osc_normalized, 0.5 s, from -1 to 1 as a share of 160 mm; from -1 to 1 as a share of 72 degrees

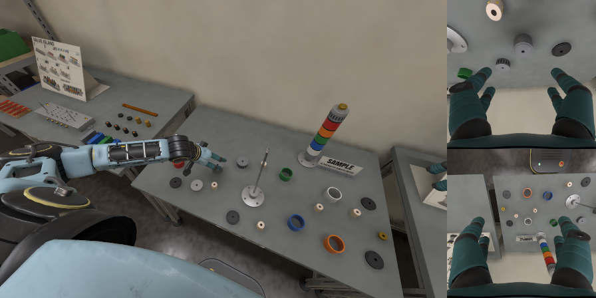R 415 -324 449, 0 0 -100, 0 100 0, 112, tips 19 -66 131, 19 66 131, -19 66 131, -19 -66 131. L 480 246 144, 57 -16 -81, 26 97 0, 92, tips 19 54 131, 19 -55 131, -19 -55 131, -19 54 131. Base. Camera 122 31 710, 57 26 -78, 41 -91 0

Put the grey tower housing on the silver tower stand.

[0.000, 0.000, 0.000, 0.000, 0.000, 0.000, -1.00, 0.000, 0.000, 0.000, 0.000, 0.000, 0.000, 0.000, 0.000, 0.000, 0.000, 0.000, 0.000, 0.127, -0.035, -0.285, 0.000, 0.000, 0.000, -0.36, 0.000, -0.037, -0.003, 0.000, 0.034, 0.002, 0.000, 0.034, 0.002, 0.000, -0.031, 0.002, 0.000, 0.000, 0.000]
